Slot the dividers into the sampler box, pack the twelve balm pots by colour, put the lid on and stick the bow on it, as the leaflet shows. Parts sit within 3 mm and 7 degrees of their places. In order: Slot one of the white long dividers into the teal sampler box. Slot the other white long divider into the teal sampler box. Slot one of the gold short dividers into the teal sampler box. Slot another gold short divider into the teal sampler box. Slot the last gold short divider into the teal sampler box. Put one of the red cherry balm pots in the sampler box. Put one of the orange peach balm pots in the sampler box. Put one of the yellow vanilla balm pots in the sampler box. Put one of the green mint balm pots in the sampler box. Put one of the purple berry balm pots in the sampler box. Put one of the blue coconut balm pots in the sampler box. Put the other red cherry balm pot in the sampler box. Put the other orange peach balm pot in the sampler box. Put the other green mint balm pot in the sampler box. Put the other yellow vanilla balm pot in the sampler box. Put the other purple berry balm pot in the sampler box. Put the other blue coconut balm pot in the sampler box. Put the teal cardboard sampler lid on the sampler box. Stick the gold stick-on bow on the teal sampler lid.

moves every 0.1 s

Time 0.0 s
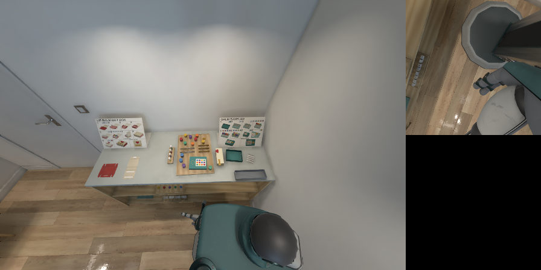C551 R480731279421554530549584478096t515488623i521606624m504606625e589692239 E509551

hold
Rm500498500
Ri498500500m500481499
Ri496500500m500456485
Ri495500500m501444462
Rm502458456
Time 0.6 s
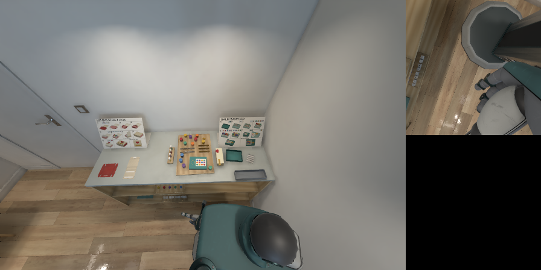C551 R480731279422554530549584478081t515488623i518606624m504562610e589692239 E509551

Ri498500500m502481468
hold
Rm501498493
Rm500500495
B500500498
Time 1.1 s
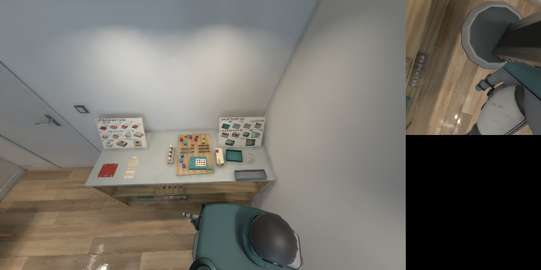C551 R480731279422554530549584478072t515488623i516605624m506543575e589692239 E509551

B500500493
B500500486
B500500478
B500500471
B500500464
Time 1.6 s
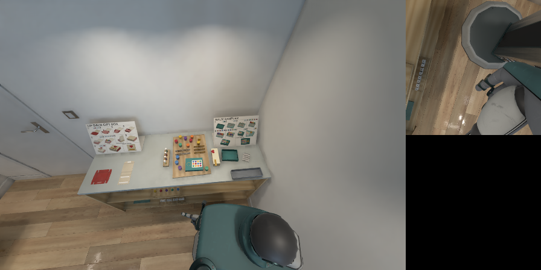C551 R480731279422554530549584478072t515488623i516605624m506544574e589692239 E509551

B500500458
B500500451
B500500445
R501500501 B500500439
B500500434
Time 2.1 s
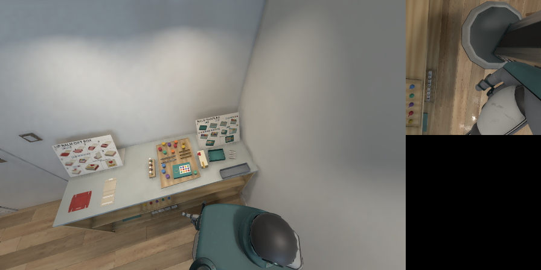C551 R480731279422554530549584478072t515488623i516605624m506544574e589692239 E509551

B500500430
B500500425
B500500422
B500500418
B500500415
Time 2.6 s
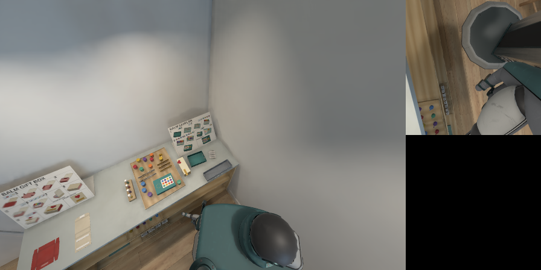C551 R480731279422554530549584478072t515488623i516605624m506544574e589692240 E509551

B500500412
B500500411
B500500410
B500500410
B500500410
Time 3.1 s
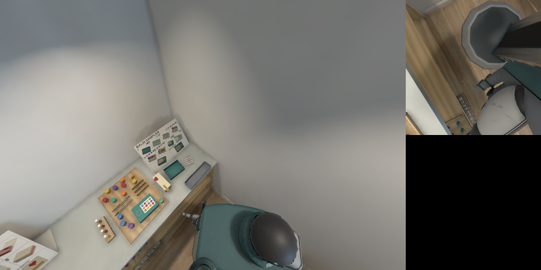C551 R480731279422554530549584478072t515488623i516605624m506544574e589692240 E509551

B500500411
B500500412
B500500413
B500500416
B500500420
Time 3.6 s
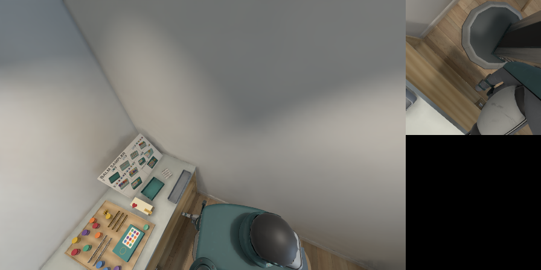C551 R480731279422554530549584478072t515488623i516605624m506544574e589692240 E509551

B500500424
B500500428
B500500433
B500500438
B500500443
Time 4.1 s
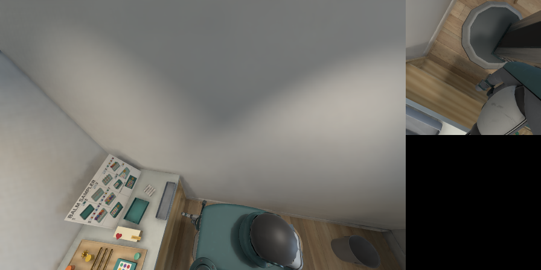C551 R480731279422554530549584478072t515488623i516605624m506544574e589692239 E509551

B500500449
B500500455
B500500462
B500500469
B500500476
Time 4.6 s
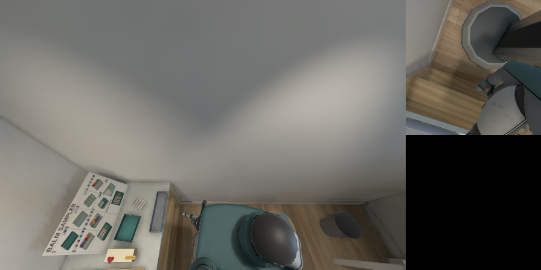C551 R480731279422554530549584478072t515488623i516605624m506544574e589692239 E509551

R499500500 B500500483
R499500499 B500500491
B499500497
B495500500
B488500501
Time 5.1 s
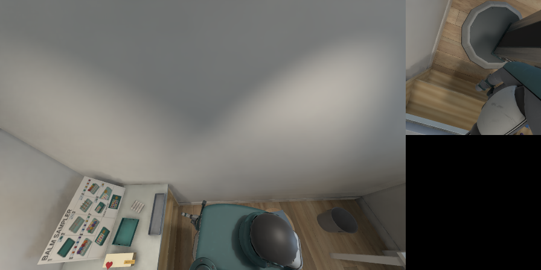C551 R480731278421554530549584478072t515488623i516605624m506544574e589692238 E509551

B481500501
B474500500
B468500500
B461500500
B455500500
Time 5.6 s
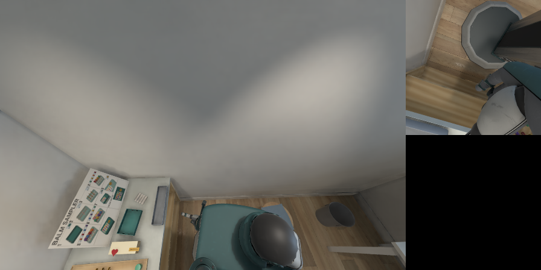C551 R480731278421554530549584478072t515488623i516605624m506544574e589692240 E509551

B450500499
B445500499
B440500499
B435500500
B432500500
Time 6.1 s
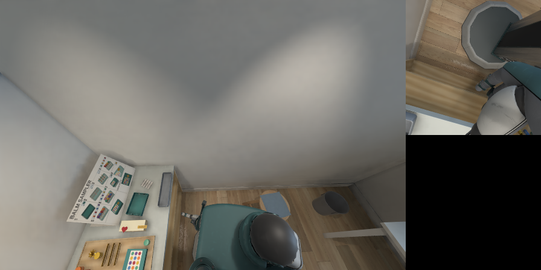C551 R480731278421554530549584478072t515488623i516605624m506544574e589692242 E509551

B429500500
B426500499
B424500499
B423500499
B422500500
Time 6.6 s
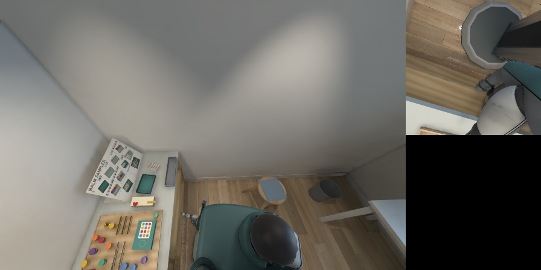C551 R480731279421554530549584478072t515488623i516605624m506544574e590692243 E509551

B422500500
B423500500
B424500499
B426500499
B428500499
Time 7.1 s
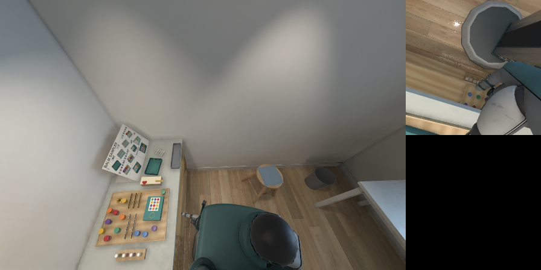C551 R480731279422554530549584478072t515488623i516605624m506544574e590692242 E509551

B431500500
B435500500
B439500500
B444500499
B449500499
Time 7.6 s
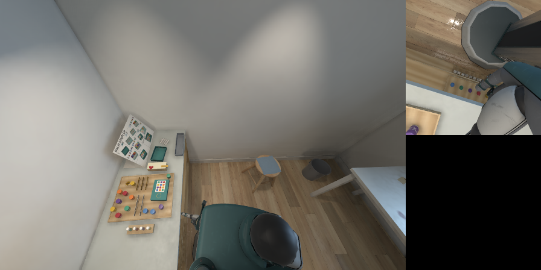C551 R480731279422554530549584478072t515488623i516605624m506544574e589692241 E509551

B455500499
B461500500
B466500500
B473500500
B480500500
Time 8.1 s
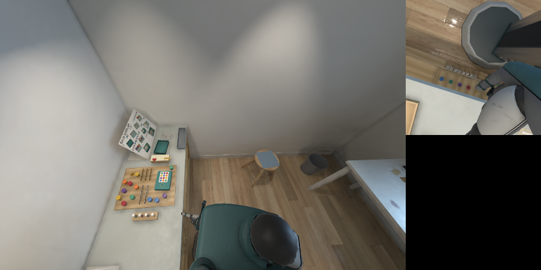C551 R480731279422554530549584478072t515488623i516605624m506544574e589692240 E509551

B487500500
hold
B498500509
B500500525
B500500544
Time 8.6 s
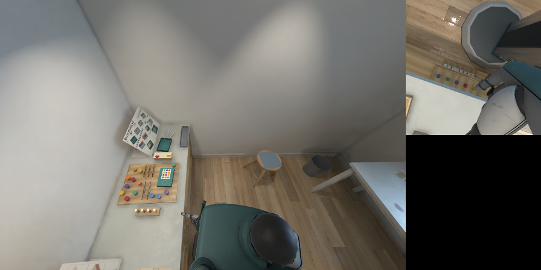C551 R480731278421554530549584478072t515488623i516605624m506544574e589692238 E509551

B501500553
B500500551
B500500538
B500500519
hold
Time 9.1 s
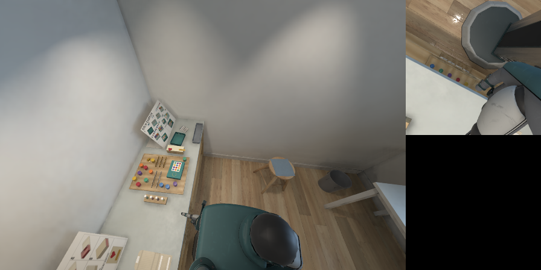C551 R480731279422554530549584478072t515488623i516605624m506544574e589692239 E509551

hold
R514512486500495498500 B500500500
R529524471500489496500
R543529463500485495500
R550527463500484494500
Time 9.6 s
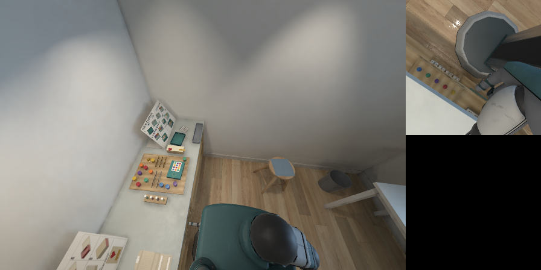C551 R492740268421558518557581486072t515488623i516605624m506544574e601684240 E509551

R555525466500482493500
R558523470500481493500
R562519476500481493500
R566515482500480493500
R568511490501479492500
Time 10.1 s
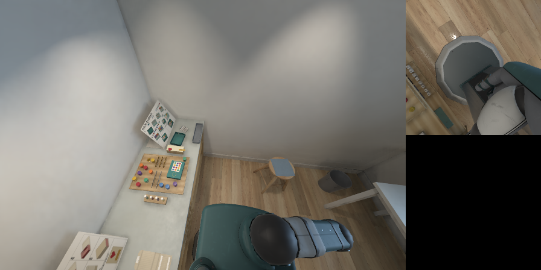C551 R524751254427568493568573508072t515488623i516605624m506544574e622660255 E509551

R568508498501478492500
R568504508502477492500
R567501518503476492500
R563498528503475491500
R558495536504475491500
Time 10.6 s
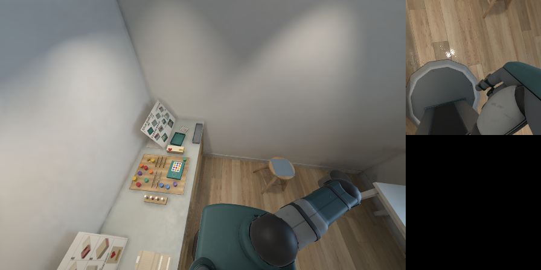C551 R558752261446578469568562540072t515488623i516605624m506544574e625632285 E509551

R551491545504474492500
R545489552505474492500t500505501i499495501
R536487558506474492500t500512501i499489501
R528486562506475492500t500513501i500487501
R518484567506475493500t500513500i500487500
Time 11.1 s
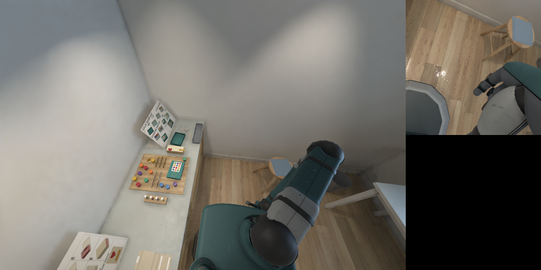C551 R580746288475587458549549572054t515500624i515593625m506544574e608607310 E509551

R509483569506475493500t500512500i500487500
R498483568507475494500t500513500i500487500
R489484567507476494500t500513500i500487500
R480484566508477495500t500512500i500488500
R474484565508478495500t500510500i500488500
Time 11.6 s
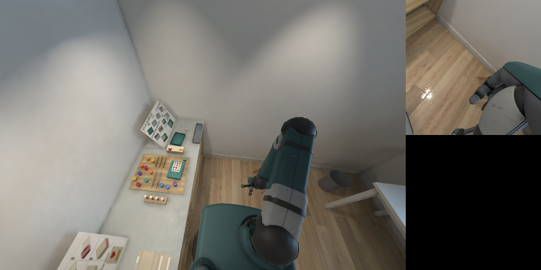C551 R578738323502593464517535592026t515518624i515573625m506544574e583592325 E509551

R467483563507478496500t500509500i500488500
R462482561507478496500t500509500i500488500
R456482556508479497500t500510500i500495500
R452483551508480497500t500510500i501495500
R447484545507481498500t500506498i501492498m500500499
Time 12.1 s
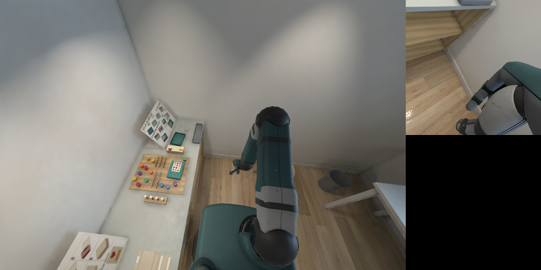C551 R559729353519596480483523596006t515532625i516561625m506544574e559584329 E509551

R443483542507481498500t500503500i500497500m500500501
R439483538508481499500t501508498i501492498m500500499
R437484533508482499500t502517494i503485494m500500497
R436484529507482499500t500501500i500498500m500500499
R434483525507483500500t499495502i499507502m500500501
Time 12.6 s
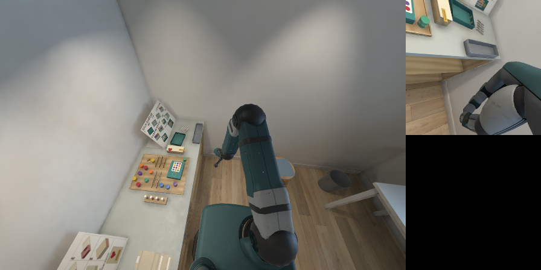C551 R532722370525597498455514589000t516540622i517552623m506544572e538580327 E509551

R432484520507483500500
R431485515507484500500i499505501
R430485511506484501500
R429484508506484501500
R429484503507484501500
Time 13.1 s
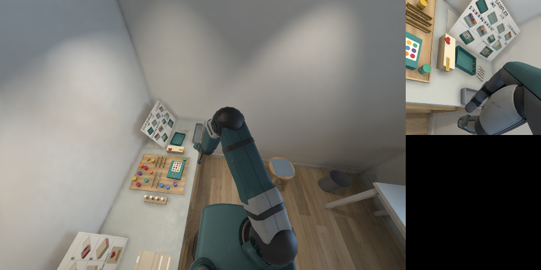C551 R494712380523596518430504571001t515535624i516559625m506544574e520579322 E509551

R429484499506485501500
R429484495506485502500
R430484492506486502500
R431483488506486502500
R431481485506486502500
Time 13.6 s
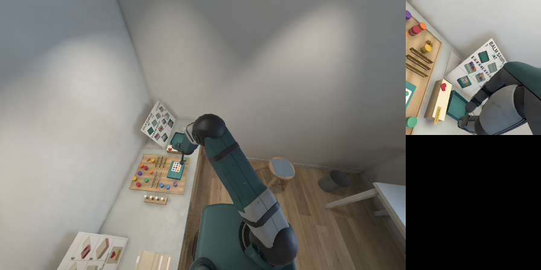C551 R459704378514593533414496550001t515535624i516559625m506544574e505578314 E509551

R432480482505486502500
R434481479505487502500
R436481475505487503500
R438481472505487503500
R441481470505488503500
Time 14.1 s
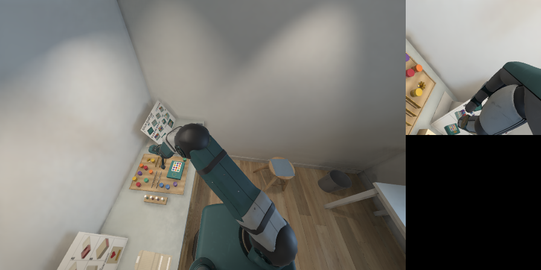C551 R426694367502590543405489528001t515535624i516559625m506544574e493578304 E509551

R446482471504489502500
R459486476503491502500
R473491482502494502500
R487496490
R495498496
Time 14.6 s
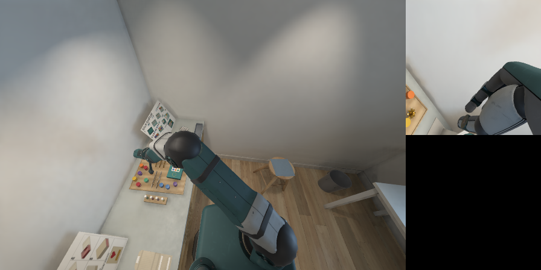C551 R410689359495588547403486517001t515535624i516559625m506544574e488578298 E509551

hold
hold
hold
R500502500e501503499
R501506500e501507500
R501510500e500510500
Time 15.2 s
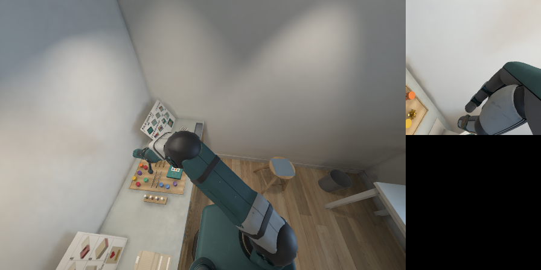C551 R410688358495588546403486517001t515535624i516559625m506544574e488577297 E509551

R500514500e500514500
R500518500e500519500
R500522500e500522500
R500525500e499524501
R501528500e498526501
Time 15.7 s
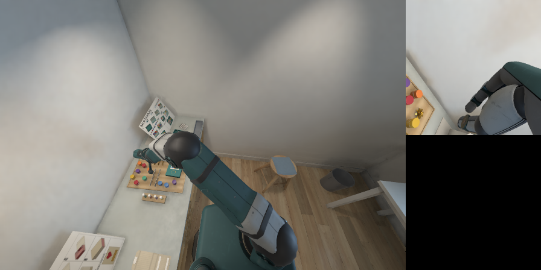C551 R410689358495588546403486517001t515535624i516559625m506544574e487577297 E509551

R501525500e499524500
R500522500e500522500
R500519500e500521500
R500520500e500521500
R500521500e500522500
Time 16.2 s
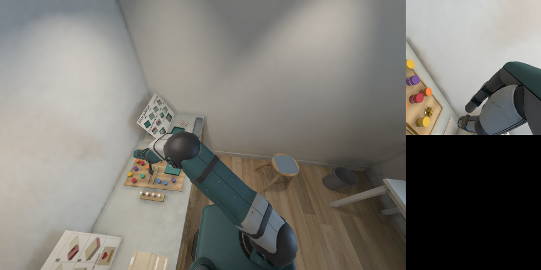C551 R410690358495588546403486517001t515535624i516559625m506544574e487578298 E509551

R500523500e500523500
R500522500e500522500
R500520500e500521500
R501521500e500521500
R501522500e500522500
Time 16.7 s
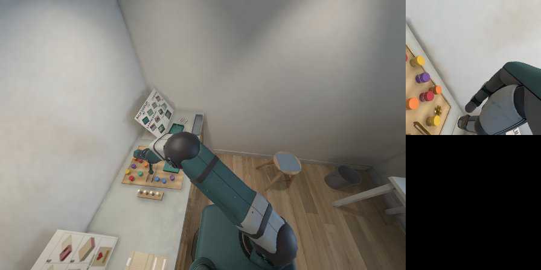C551 R410690358495588546403486517001t515535624i516559625m506544574e487578298 E509551

R500521500e500522500
R500522500e500522500
R500521500e500521500
R500521500e500521500
R500520500e500520500
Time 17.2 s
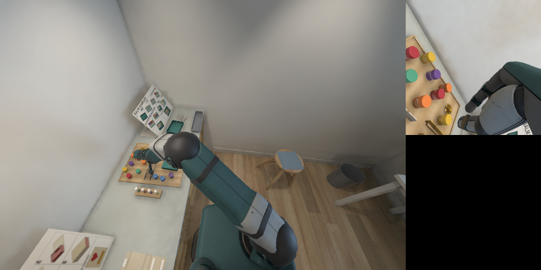C551 R410690358495588546403486517001t515535624i516559625m506544574e487578298 E509551

R500520500e500520500
R501519500e500519500
R501519500e500519500
R500518500e500519499
R500519500e500520499
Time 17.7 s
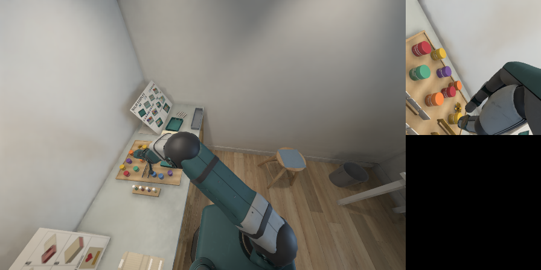C551 R410690358495588546403486517001t515535624i516559625m506544574e487578298 E509551

R500521500e500521500
R500521500e500521500
R500521500e500521500
R500520500e500520500
R501519499e500519500
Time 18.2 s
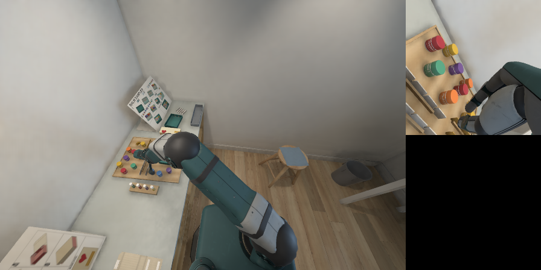C551 R410690358495588546403486517001t515535624i516559625m506544574e487578298 E509551

R501519500e500519500
R500519500e500519500
R500517500e501518499
R500514500e502516498
R500510500e502512498
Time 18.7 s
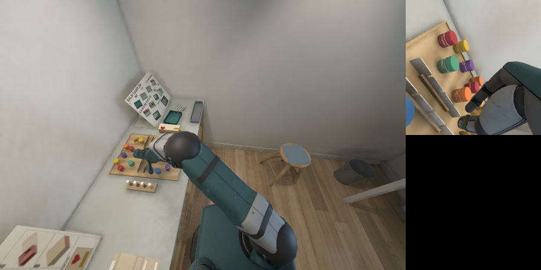C551 R410688358495588547403485517001t515535624i516559625m506544574e488577297 E509551

hold
hold
hold
R501510499
R502518498501499500500
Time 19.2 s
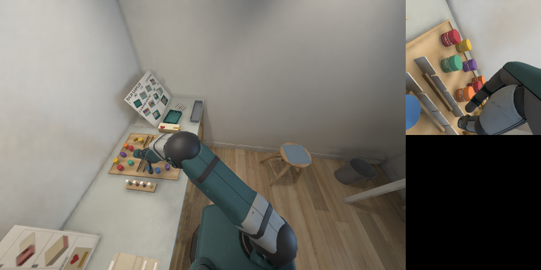C551 R410690358495588546403486517001t515535624i516559625m506544574e487578298 E509551

R502522498
R501519498
R501518499
R501515499t500506500i500496500
R501510500
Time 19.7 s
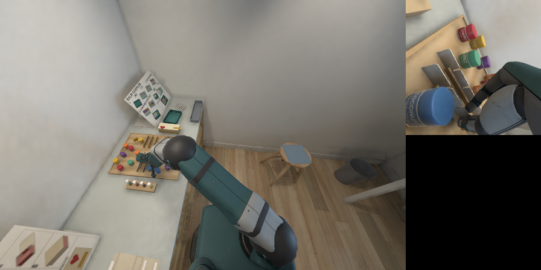C551 R410699358495588547402485516000t515537625i516557625m506544574e485585299 E509551

R500504500i501496500
Rt500505500i501495500
hold
Rt500502499i500498499
R500501500t501504498i500497498m500500498
